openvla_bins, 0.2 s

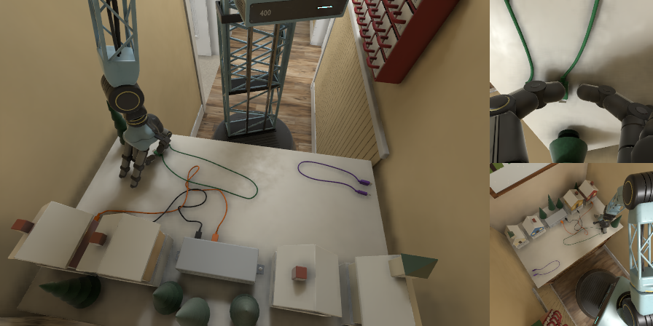R -308 -28 797, -2 54 84, -54 70 -47, 14, tips 0 -20 159, 30 125 157, 0 17 160, -30 119 162. Base. Camera 676, 2 -54 -84

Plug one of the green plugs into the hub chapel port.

130 126 131 128 128 128 28 128 128 128 128 128 128 128 128 128 128 128 128 128 128 128
